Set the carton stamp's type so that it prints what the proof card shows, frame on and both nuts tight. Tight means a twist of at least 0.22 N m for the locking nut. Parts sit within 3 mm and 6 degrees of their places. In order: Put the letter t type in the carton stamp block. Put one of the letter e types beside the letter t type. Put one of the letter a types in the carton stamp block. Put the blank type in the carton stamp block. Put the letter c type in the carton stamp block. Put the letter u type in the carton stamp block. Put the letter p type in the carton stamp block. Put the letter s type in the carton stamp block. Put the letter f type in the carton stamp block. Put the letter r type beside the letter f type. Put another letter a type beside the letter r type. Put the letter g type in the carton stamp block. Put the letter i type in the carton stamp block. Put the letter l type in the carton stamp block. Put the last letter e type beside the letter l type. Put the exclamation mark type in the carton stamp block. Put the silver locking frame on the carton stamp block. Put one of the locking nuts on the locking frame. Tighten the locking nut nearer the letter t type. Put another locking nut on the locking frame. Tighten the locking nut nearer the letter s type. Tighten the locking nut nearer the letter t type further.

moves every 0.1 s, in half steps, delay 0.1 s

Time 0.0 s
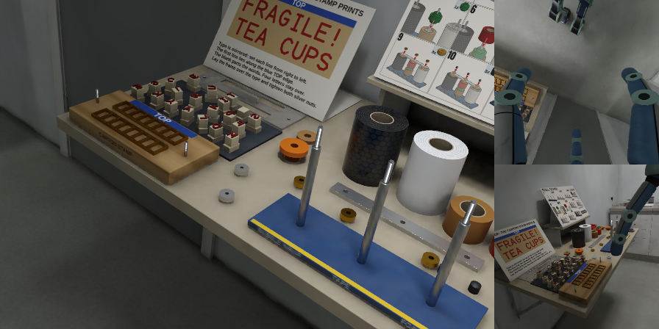C534 R373569469501600499429501570142t500418647i571541647m429541647e366490385

hold
R506500500
R515500498
R532504497500502500500
R552512495
R573524493500504500500
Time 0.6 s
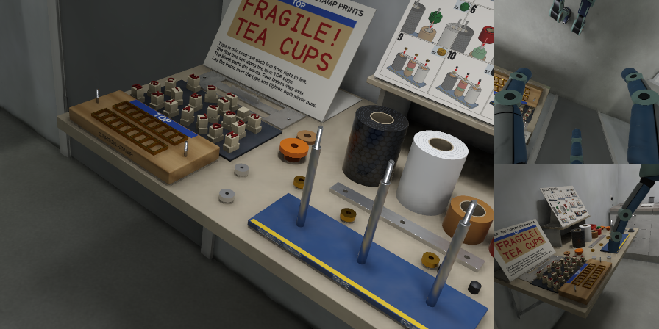C534 R378570469500600499430501571142t500418647i571541647m429541647e366490385

R593534491
R604544490501504498500
R608552489
R606554489501502498500
R608554489
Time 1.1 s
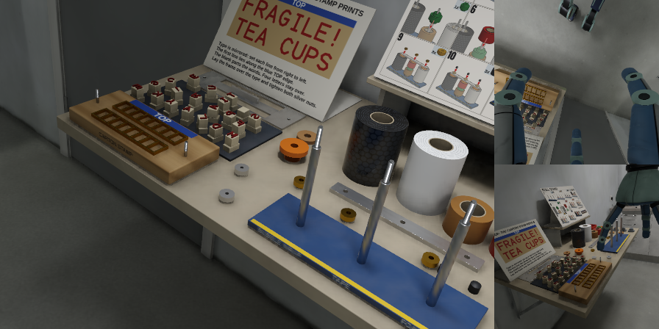C534 R404581466499600500432500573142t500418647i571541647m429541647e367491391

R605554491501498498500
R605556491
R597552492501496496500
R580544491
R556532494501496498500
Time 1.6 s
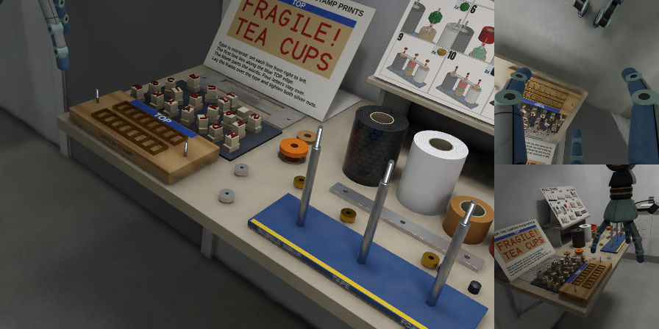C534 R431595463499600500430499571142t500418647i571541647m429541647e378495403

R537522497
R519512500
hold
hold
hold
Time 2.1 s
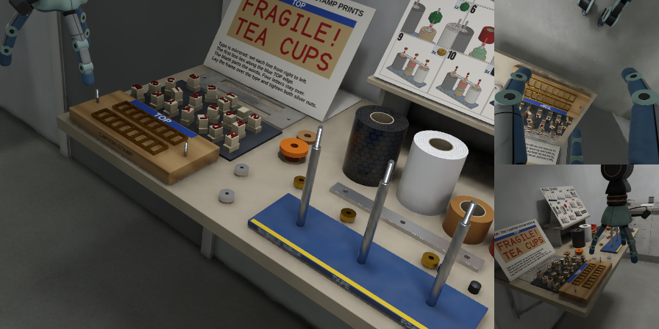C534 R438599462500600500429500571142t500418647i571541647m429541647e383498406

R500500500 B504499501
B513495502
B526490503
B538485505
B548482507
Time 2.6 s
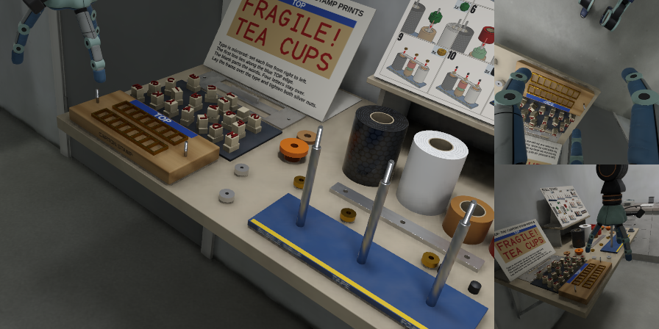C534 R444599465500600500429500570142t500418647i571541647m429541647e388498409

B554480508
B558479508
B557479507
B554480507
B547482507
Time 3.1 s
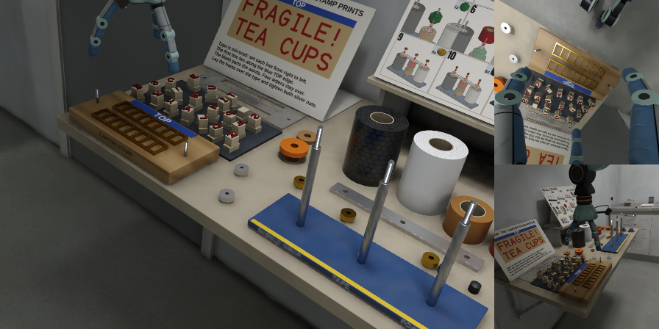C534 R471600482500600500427500568142t500418647i571541647m429541647e415498423

B539485506
B527490504
B514495502
hold
hold
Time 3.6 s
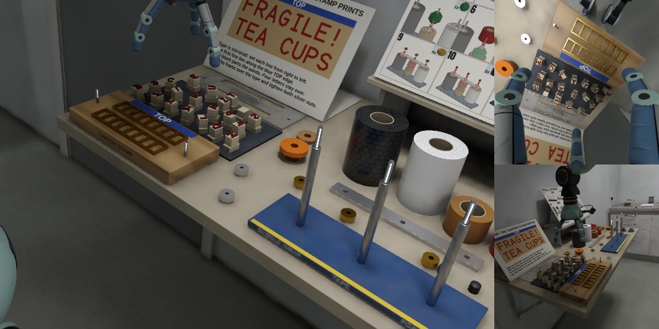C534 R485600491500600500426500567142t500418647i571541647m429541647e433498432

hold
hold
hold
hold
hold
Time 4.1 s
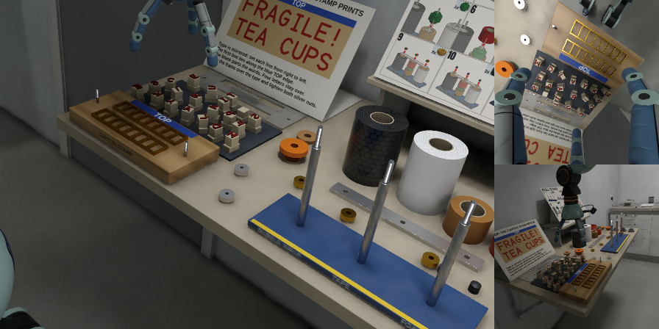C534 R484599490500600500426500567142t500418647i571541647m429541647e432498432

Rt500500499i497498500m503498500
Rt500517505i484491505m516491505
Rt500524507i484491505m516491505
Rt500524506i483491504m517491504
Rt500527503i483490503m517490503
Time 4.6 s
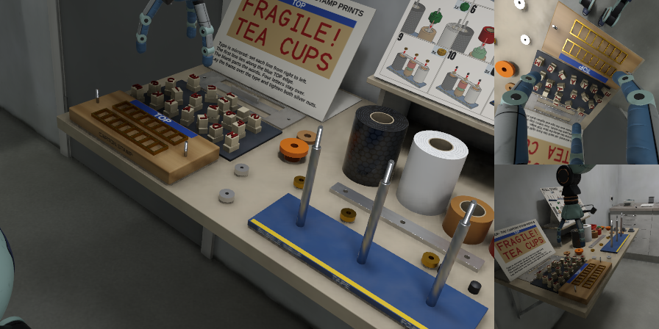C534 R484599490500600500426500567116t500435652i558533651m442533651e432498432

Rt500531498i483490501m517490501
Rt500531496i483490501m517490501
Rt500530492i485492499m514492499
Rt500528488i489493498m511493498
Rt500527486i492495498m508495498
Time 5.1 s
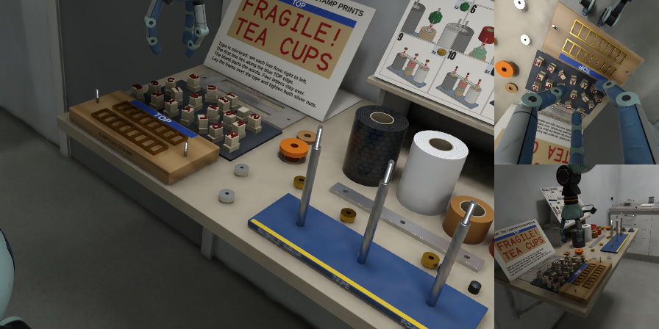C534 R484599490500600500426500567051t500479648i535520652m465520652e432498432

Rt500525483i494496497m506496497
Rt500522481i494497497m506497497
Rt500518482i495497497m505497497
R503500503500506500500t500515484i496498497m505498497
R508502509500514500500t500513483
